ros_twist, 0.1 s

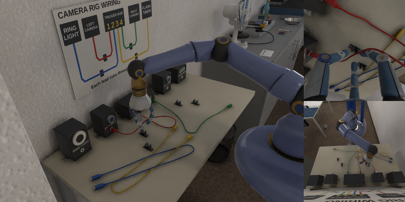R 602 148 846, 0 0 -100, -100 0 0, 33, tips 0 -25 147, 21 12 146, -21 12 147. Base. Camera 72 730 1456, 53 -66 -54, -80 -60 -5

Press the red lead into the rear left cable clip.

twist: {linear: {x: -0.008, y: 0.024, z: -0.061}, angular: {x: 0.00, y: 0.00, z: 0.00}}
gripper: {position: 0.033}
thumb: {thumb_x: 0.000, thumb_y: 0.000, thumb_z: 0.000}
index: {index_x: 0.000, index_y: 0.000, index_z: 0.000}
middle: {middle_x: 0.000, middle_y: 0.000, middle_z: 0.000}
cmd_vel: {linear: {x: 0.000, y: 0.000}, angular: {z: 0.00}}
